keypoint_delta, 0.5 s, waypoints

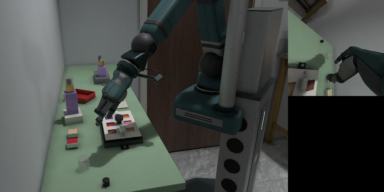R -111 317 647, -40 91 7, -36 -9 -93, 28, tips 15 17 125, 15 76 125, 6 44 74. Camera 1218, 0 36 93, 100 0 0

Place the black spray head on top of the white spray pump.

R538534386454481490486487474t500500500i500500500m500500500
